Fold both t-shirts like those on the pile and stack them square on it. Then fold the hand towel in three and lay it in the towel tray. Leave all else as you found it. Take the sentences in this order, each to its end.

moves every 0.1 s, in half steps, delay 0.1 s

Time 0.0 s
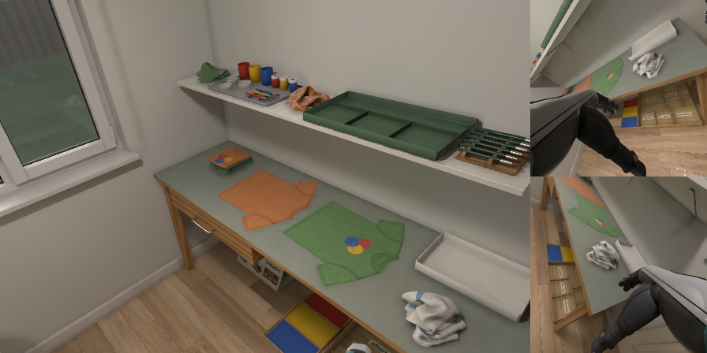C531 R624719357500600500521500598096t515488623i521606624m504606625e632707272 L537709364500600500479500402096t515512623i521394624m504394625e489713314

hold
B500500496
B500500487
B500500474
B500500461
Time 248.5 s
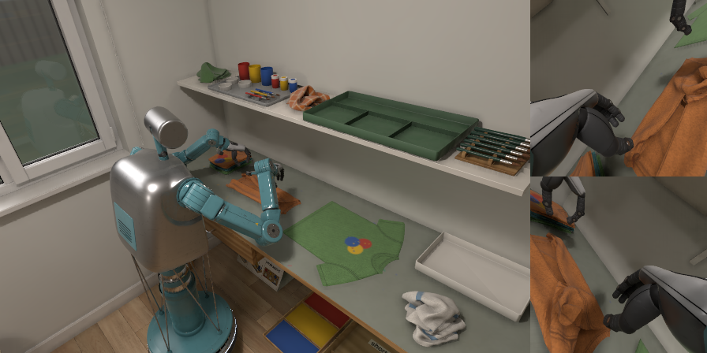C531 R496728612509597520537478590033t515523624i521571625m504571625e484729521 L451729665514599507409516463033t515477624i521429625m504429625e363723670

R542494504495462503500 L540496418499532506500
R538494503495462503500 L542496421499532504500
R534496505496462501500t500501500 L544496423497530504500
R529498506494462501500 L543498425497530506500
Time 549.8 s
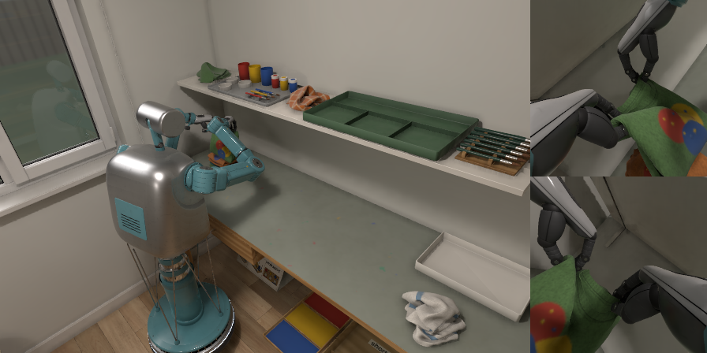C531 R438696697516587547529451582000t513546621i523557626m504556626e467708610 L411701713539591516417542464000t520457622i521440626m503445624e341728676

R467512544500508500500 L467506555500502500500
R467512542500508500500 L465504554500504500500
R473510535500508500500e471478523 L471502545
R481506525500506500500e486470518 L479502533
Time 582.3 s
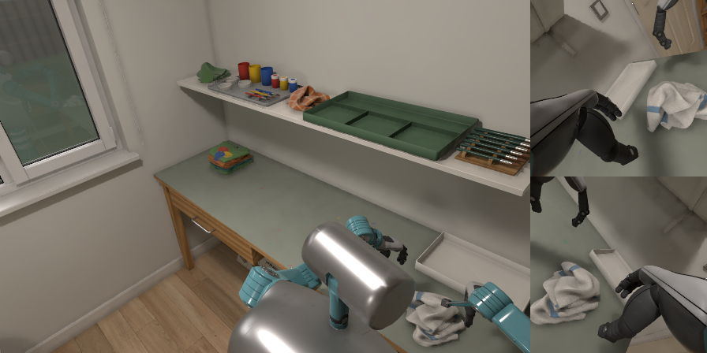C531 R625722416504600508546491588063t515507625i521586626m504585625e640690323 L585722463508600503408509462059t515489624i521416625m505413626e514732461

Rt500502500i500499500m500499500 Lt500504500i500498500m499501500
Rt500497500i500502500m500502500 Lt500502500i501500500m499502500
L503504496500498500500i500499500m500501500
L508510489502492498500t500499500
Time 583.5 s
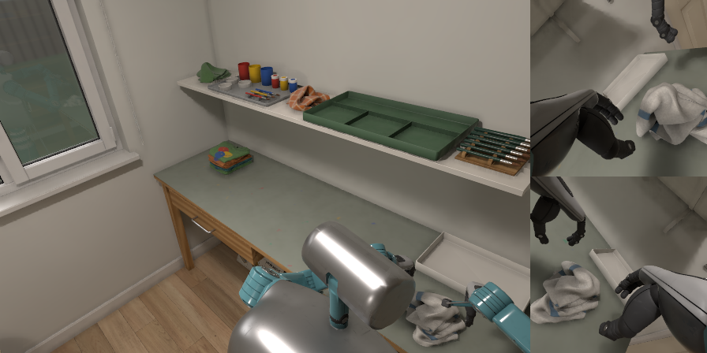C531 R626722416504600508546491588059t515510625i521584625m504584625e640690323 L592734453510599508421513440041t515481624i521426625m504424625e515734458

L515534485500484498500t500497500i500504500m500505500e507492504
L513532484500484498500t500496500m500504500e508492502
L511532486500484498500i500503500m500503500e509496496
L511530488500484500500i500501500
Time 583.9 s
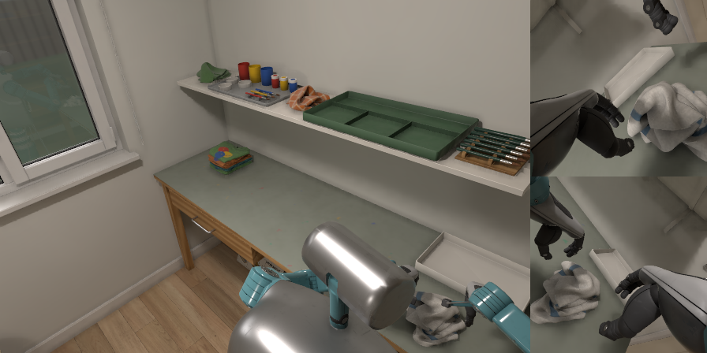C531 R626722416504600508546491588059t515510625i521584625m504584625e640690323 L596741450510599511430515430032t515478624i521430625m504430625e517732458

L508526489502486500500t501488498i500508499m500504499
L506522491502490500500t500498500i500501500m500501500
L503514494500494498500t500495499i500503499m500502499
Lt499504501i500497501m500499501
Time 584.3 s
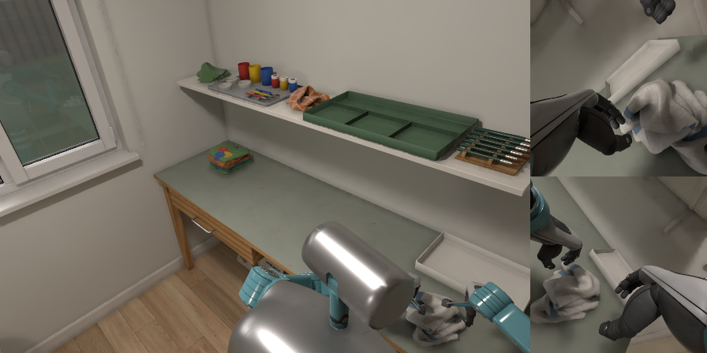C531 R626722416504600508546491588059t515510625i521584625m504584625e640690323 L597746448509599513437516424020t516470623i521436625m504434625e519733455

hold
hold
hold
L500514500
L502528500
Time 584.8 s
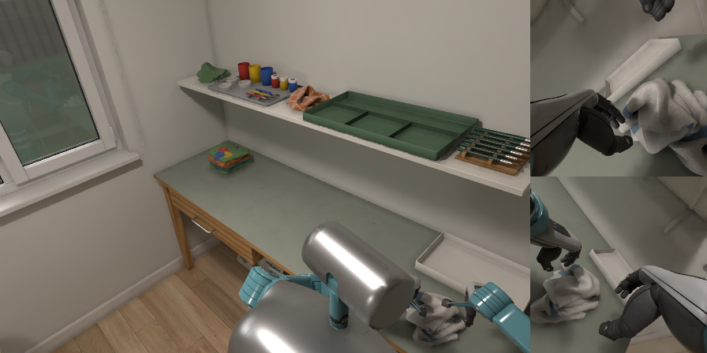C531 R626722416504600508546491588059t515510625i521584625m504584625e640690323 L598747447510599512438516423026t515474624i521433626m504433626e519734455

L504538501500498502500
L504540501
L506536503
L507528507
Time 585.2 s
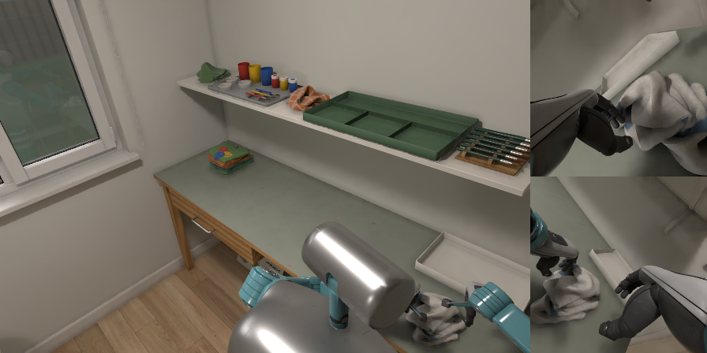C531 R626722416504600508546491588059t515510625i521584625m504584625e640690323 L598754447509599512439515423026t515474624i521433626m504433626e517736453

L507518507
L505510505
L504504503
hold
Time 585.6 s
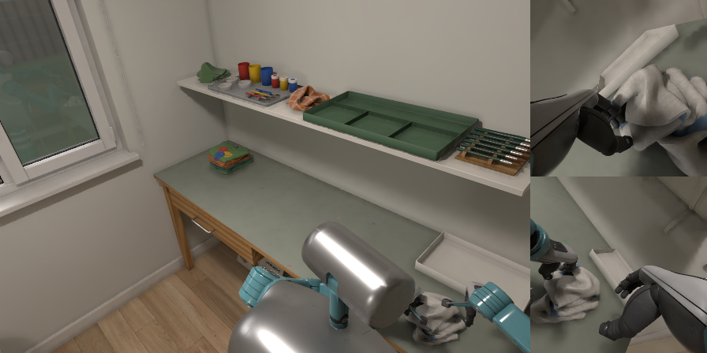C531 R626722416504600508546491588059t515510625i521584625m504584625e640690323 L600758449509599512438515423026t515474624i521433626m504433626e516737453

hold
L500502500
L500508500
L500516500
L500514500
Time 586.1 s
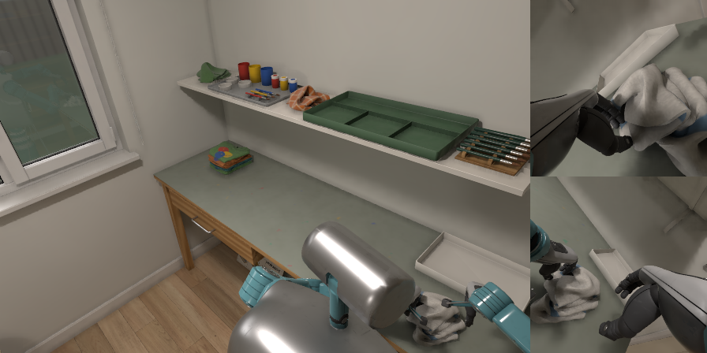C531 R626722416504600508546491588059t515510625i521584625m504584625e640690323 L600759449509599512438515423026t515474624i521433626m504433626e516738453

L502510502
L502508502
R500500500 Lm500500499
Li501500500
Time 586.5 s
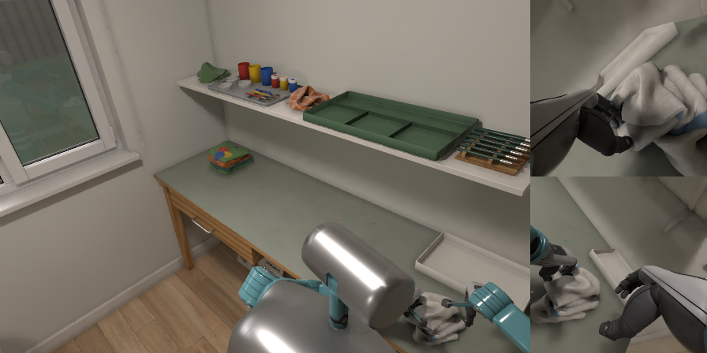C531 R625722416504600508546491588059t515510625i521584625m504584625e640690323 L600761449509599512438515423026t515474624i521433626m504433625e516738452

Lt501499500
L500506502500500500500
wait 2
Li500501500
Lt501490498i499506499m500502500
Lt502481495i499512497m500505499
Lt502477493i499515495m500507498
L498506500t502477491i499517494m500509497
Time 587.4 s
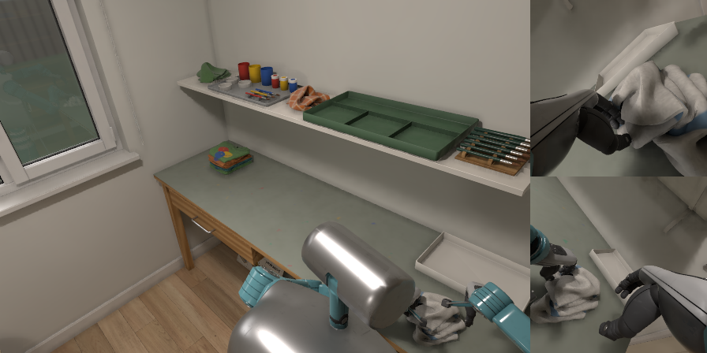C531 R626722416504600508546491588059t515510625i521584625m504584625e640690323 L600761449509599512439515423015t516466623i521437625m504435625e516738452

Lt502484494
L498506500t501489496i500512496m500504499
Lt501492497i500510497m500502500
L498508500t500496499i500508498m500501500
Lt500499500i500506499m500500501
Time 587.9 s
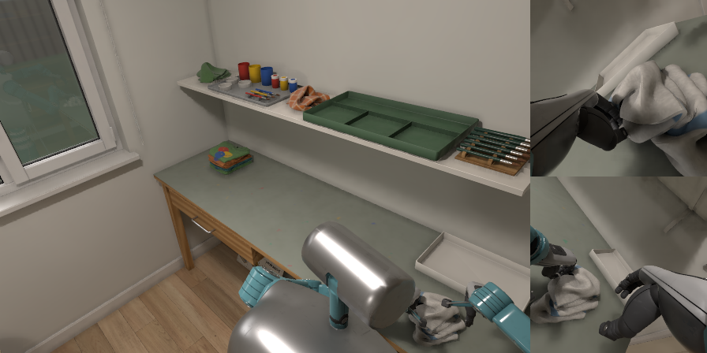C531 R625722416504600508546491588059t515510625i521584625m504584625e640690323 L600761449510599512439516423003t516459621i521441625m504441623e515738452

hold
Lt500500501i500505499
L498508502t500493498i499509497m500503499
Lt501485494i499514495m500506498
Lt502476488i499521491m500509496
Lt503472485i499523489m501510495
Lt503471483i497524488m501509496
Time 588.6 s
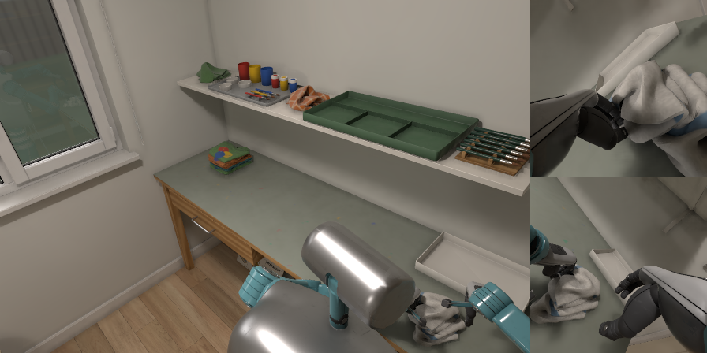C531 R625722416504600508546491588059t515510625i521584625m504584625e640690323 L600761450510599513439516423000t517456621i525443625m504446622e515738453

Lt504472484i495525488
Lt506472484i498526487m500503499
Li498527487m500503499
Lt506471483m500504499
L498508502i498528486
Li497528486
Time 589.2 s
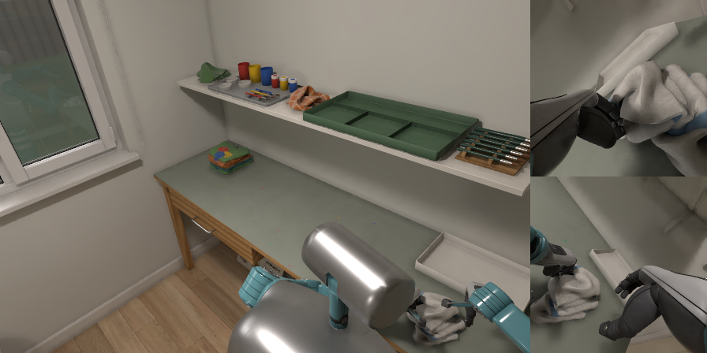C531 R625722416504600508546491588059t515510625i521584625m504584625e640690323 L600761449510599512439516423000t515454621i522442625m505452620e515738453

Li497529486m500504498
Lt506471482
Lt506470482
hold
L500500502500500500500
L495494503500502500500t506469482
L489486506500504502500i497529485m500504498
L481470513502504502500i497530485
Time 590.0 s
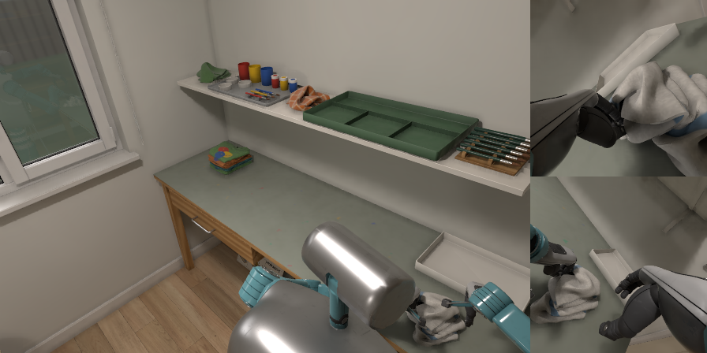C531 R626722416504600508546491588059t515510625i521584625m504584625e640690323 L600760450511599512438516423000t515454621i522442626m504453620e515738453

L476456518502506500500t506469481m501505498
L472450519502508498500
L468448520505510497500i497531484
L465446522505512495500t506468481
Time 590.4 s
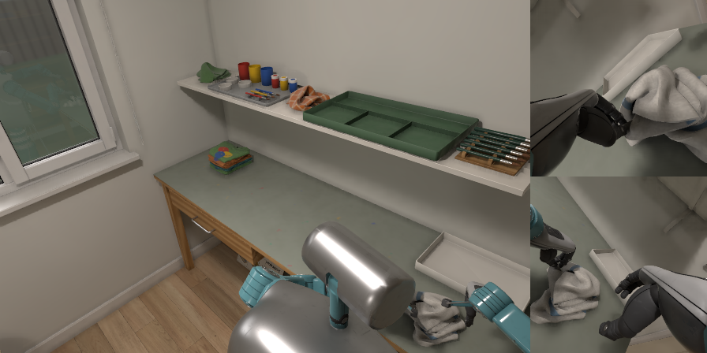C531 R626722416504600508546491588059t515510625i521584625m504584625e640690323 L595752453511599513435517426000t515454622i522443626m505453621e512736457

L462446525505514495500e466478540
L466452526505512497500
L473462523504508499500
L485478515502504498500
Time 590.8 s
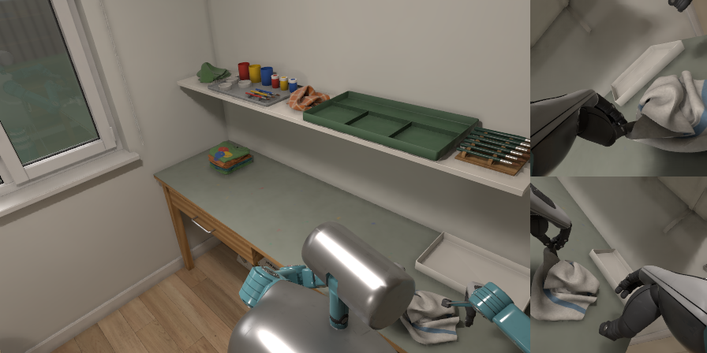C531 R625722416504600508546491588059t515510625i521584625m504584625e640690323 L587741458516597516429522433000t515454622i522443626m505453621e505733465

L493494505
hold
hold
hold
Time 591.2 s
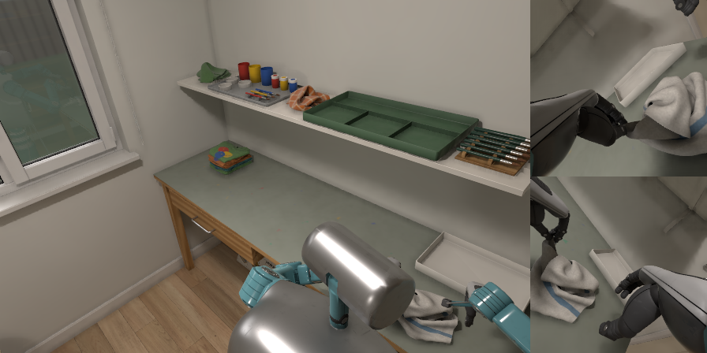C531 R626722416504600508546491588059t515510625i521584625m504584625e640690323 L585738460517597517428524435000t515454622i522443626m505453621e502732467

hold
hold
hold
hold
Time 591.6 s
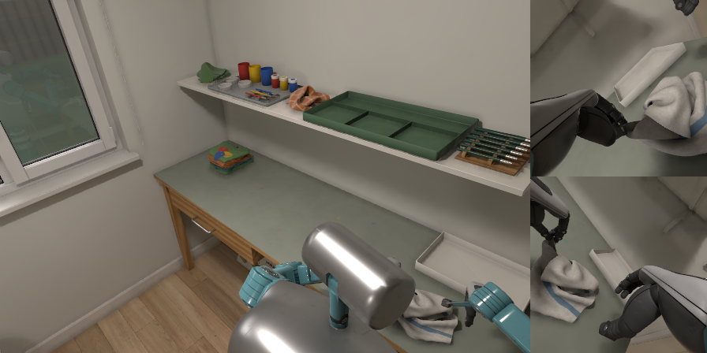C531 R626722416504600508546491588059t515510625i521584625m504584625e640690323 L585739460517597517428524435000t515454622i522443626m505453621e503732467

hold
hold
hold
hold
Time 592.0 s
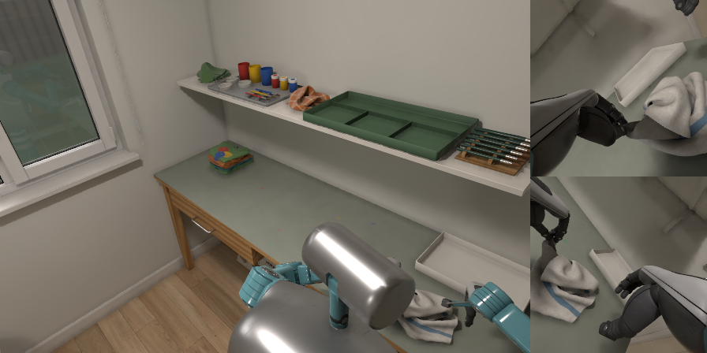C531 R626722416504600508546491588059t515510625i521584625m504584625e640690323 L585739460517597517428524435000t515454622i522443626m505453621e503732467

hold
hold
R500496500502498498500 L502484502500502498500
R500492500505498497500 L501466504
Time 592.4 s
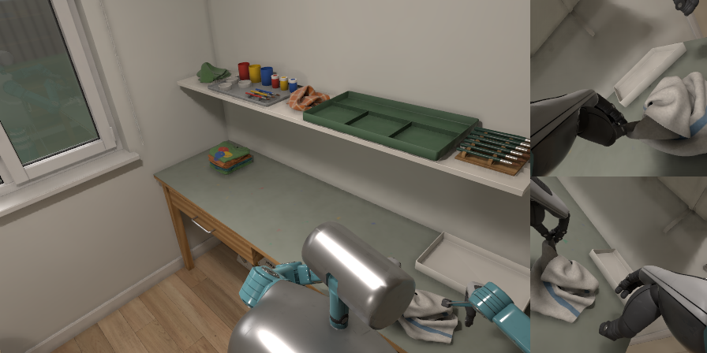C531 R626722416504600508546491588059t515510625i521584625m504584625e640690323 L585739460517597517428524435000t515454622i522443626m505453621e503732467

R498488500507496497500 L499448506503504496500
R496484499509494498500 L498438508505506495500
R498482502509494496500 L496432507505506493500
R498484502509496496500 L497430506505506493500
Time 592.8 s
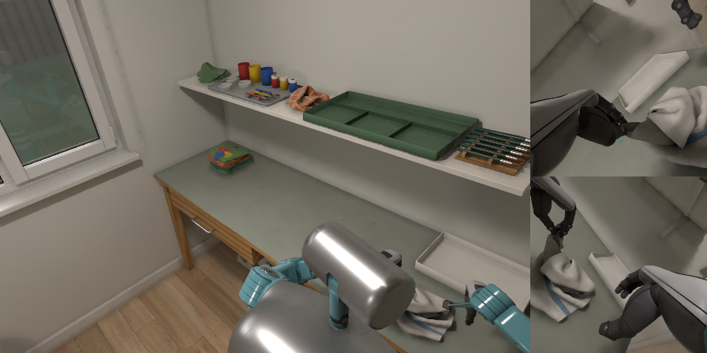C531 R625720416506599513543486589059t515510625i521584625m504584625e640690321 L586729461520596518427527437000t515454622i522443626m505453621e505728469

R495484503509494496500 L496432507505506493500
R496484501511494496500 L496434509505506493500e511464518
R496484499511494496500 L498434508505506493500
R496484499509494496500 L503434507503506494500
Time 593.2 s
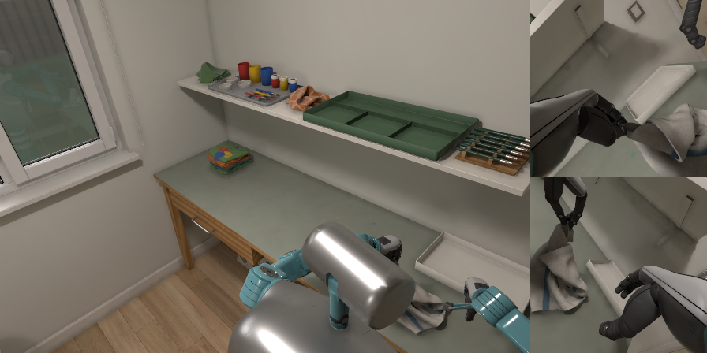C531 R625717417508598519540480589059t515510625i521584625m504584625e640690319 L585716462525595520426532441000t515454622i522443626m505453621e508722472

R498482502509494496500 L504432509503506494500
R498482502509494496500 L502430511505506493500
R496484501511494496500 L498428512505504493500
R496484501511494496500 L496430511505504493500
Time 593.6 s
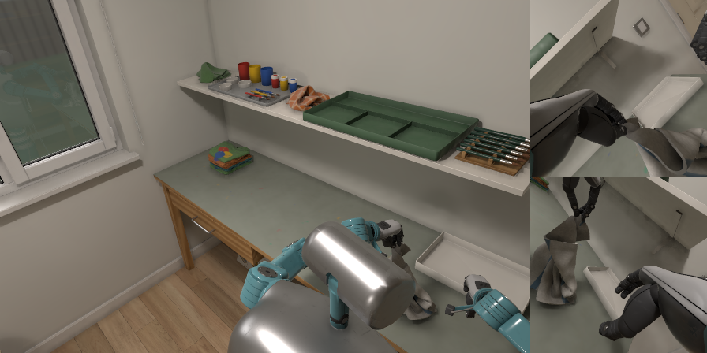C531 R624712417510596527535471589059t515510625i521584625m504584625e640689317 L586700465531592522425538446000t515454622i522443626m505453621e511714475

R496482501511496496500 L494430509506506491500e503456517
R495482503509496498500 L493430507506506491500e489442526
R493482503509494498500 L490430508506504491500e478432530
R491482502509494498500 L490432508506504491500e479440524
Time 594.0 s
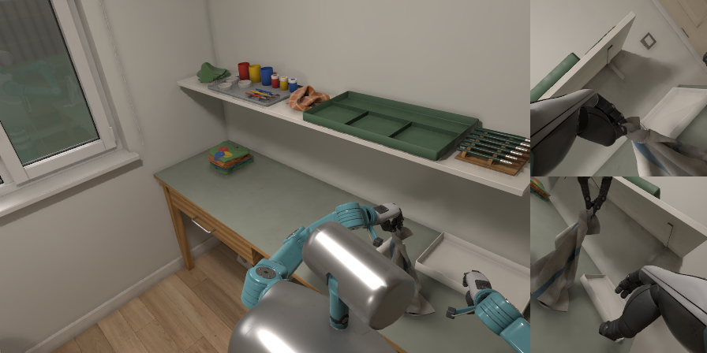C531 R623709418512593534531464588059t515510625i521584625m504584625e640690314 L585687467536590525425544450000t515454622i522442626m505453621e512704479

R493482503511494498500 L492434509504504489500t505468480
R493482503511494498500 L494434509504504489500
R491482502511494498500 L494434509506504491500
R489480504509494498500 L492430511506504491500
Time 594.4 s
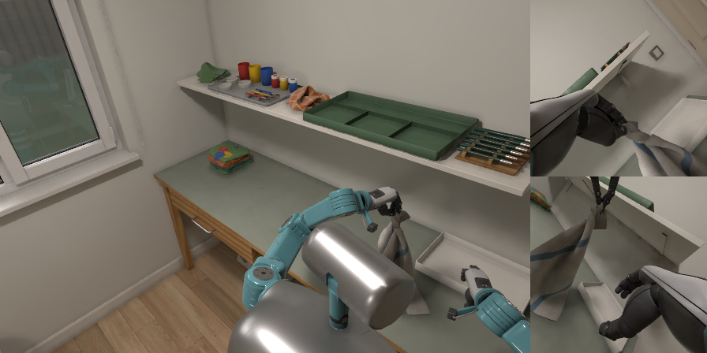C531 R622705419512590542526457586059t515510625i521584625m504584625e639690312 L583670469544586527428552454000t515454622i522443626m505453621e510694482

R491480506509494498500 L490430510506504489500
R491480506511494496500 L490430510506504489500
R491482506511496496500 L492432509506504491500
R491482506511496498500 L493432507506504491500
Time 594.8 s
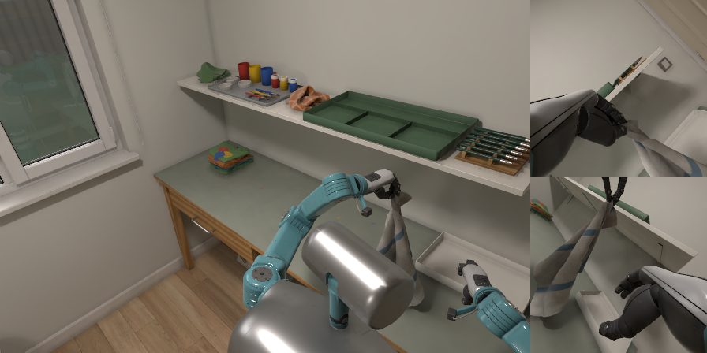C531 R619700420512587548521450584059t515510625i521584625m504584625e639690312 L582656471551581529430559459000t515454622i522443626m505453621e510687483

R489482506509494498500 L491432506506504489500
R489482504509494498500 L488432508506504489500
R489482506511494498500 L490430510506504489500
R488482508511494498500 L494432511506504491500
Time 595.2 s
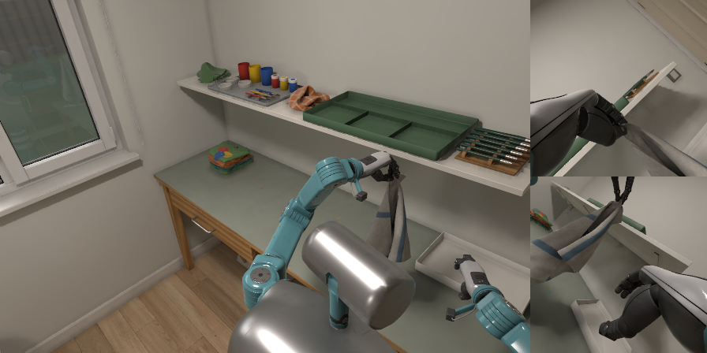C531 R617696421512583555517444581059t515510625i521584625m504584625e639690312 L580641473557576531433565463000t515454622i522443626m505453621e511679482

R491484506509496498500 L494444509505502493500
R493488505506496499500 L495458507504502493500
L497478504
hold
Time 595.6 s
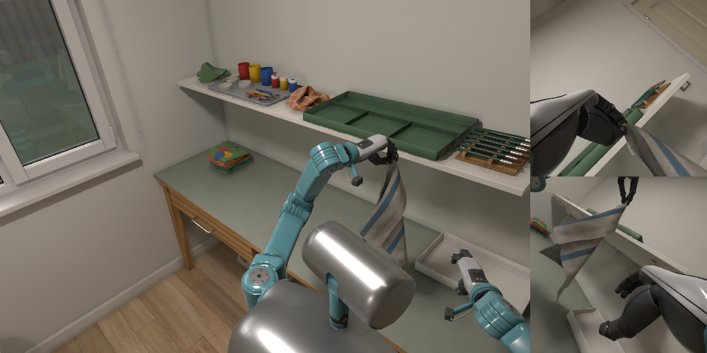C531 R615693423511579560514439578059t515510625i521584625m504584625e639691312 L579629475562572532436570467000t515454622i522443626m505453621e511673482

hold
L500500500
hold
hold
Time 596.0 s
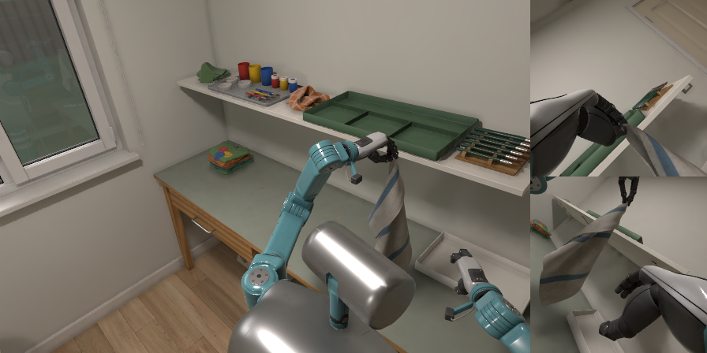C531 R615693423510579561513439578059t515510625i521584625m504584625e639691312 L579628475563571532437570467000t515454622i522443626m505453621e511673482

hold
hold
hold
hold
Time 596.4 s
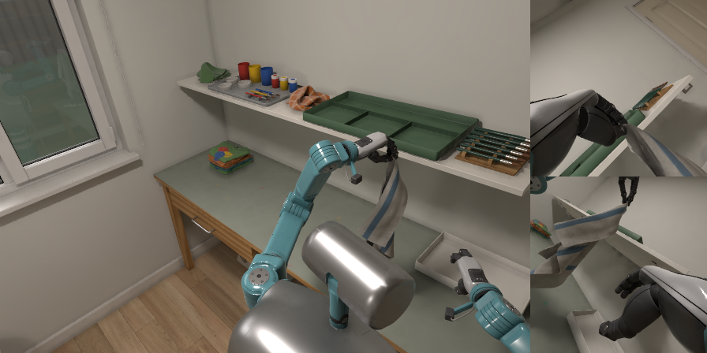C531 R615693423510579560513439578059t515510625i521584625m504584625e639691312 L579628475563571532437570467000t515454622i522443626m505453621e511673482

hold
hold
hold
hold
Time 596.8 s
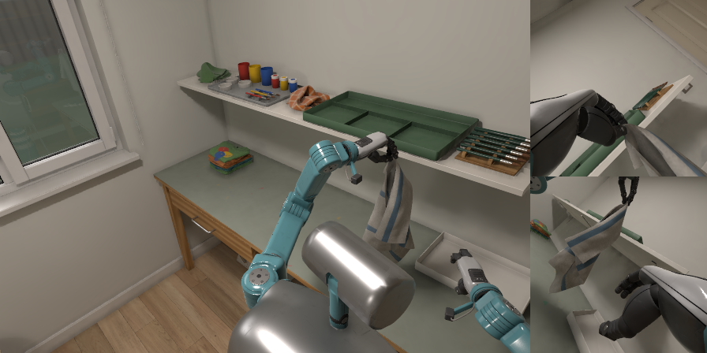C531 R615693423510579560513439578059t515510625i521584625m504584625e639691312 L579628475563571532437570467000t515454622i522443626m505453621e511673482

hold
hold
hold
hold
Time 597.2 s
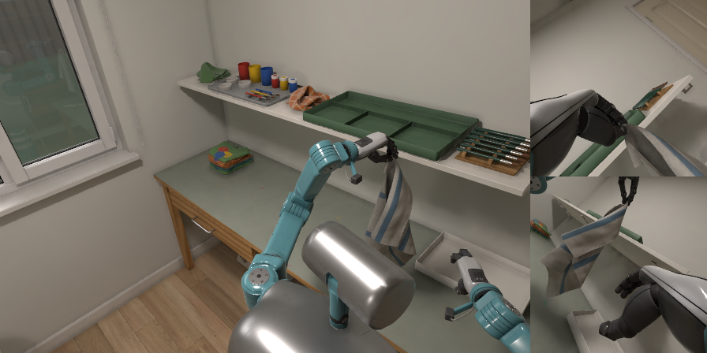C531 R615693423510579560513439578059t515510625i521584625m504584625e639691312 L579628475563571532437570467000t515454622i522443626m505453621e511673482

hold
hold
hold
hold
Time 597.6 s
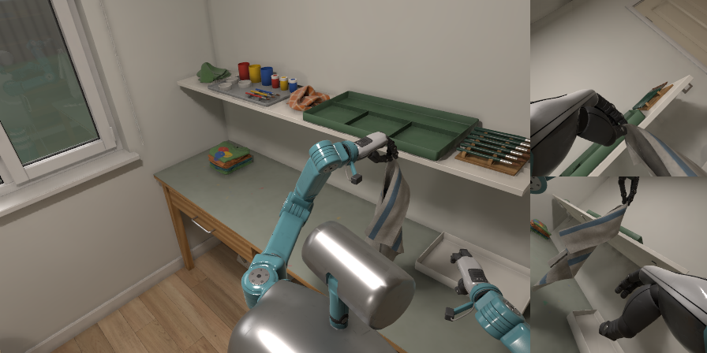C531 R615693423510579560513439578059t515510625i521584625m504584625e639691312 L579628475563571532437570467000t515454622i522443626m505453621e511673482

hold
hold
hold
hold
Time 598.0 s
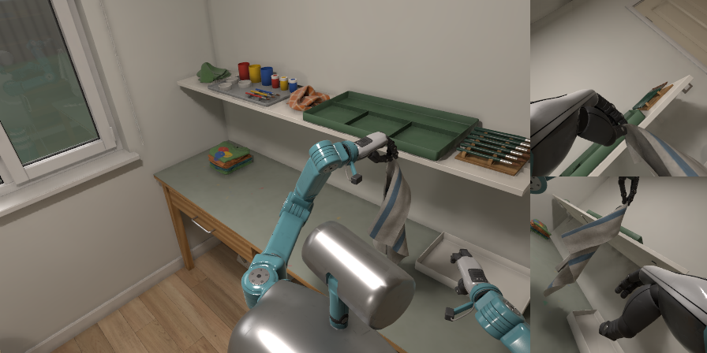C531 R615693423510579560513439578059t515510625i521584625m504584625e639691312 L579628475563571532437570467000t515454622i522443626m505453621e511673482

hold
hold
hold
hold
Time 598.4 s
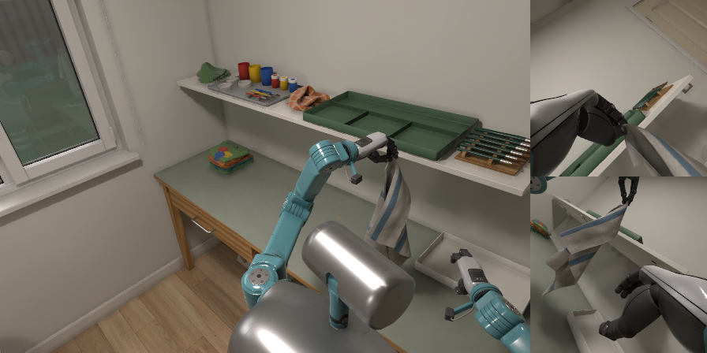C531 R615693423510579560513439578059t515510625i521584625m504584625e639691312 L579628475563571532437570467000t515454622i522443626m505453621e511673482

hold
hold
hold
hold
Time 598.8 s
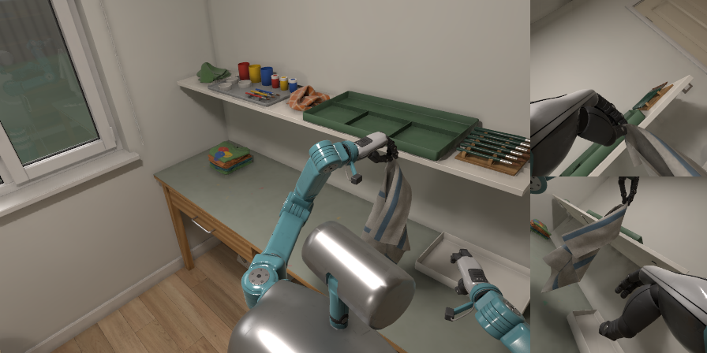C531 R615693423510579560513439578059t515510625i521584625m504584625e639691312 L579628475563571532437570467000t515454622i522443626m505453621e511673482

hold
hold
hold
hold
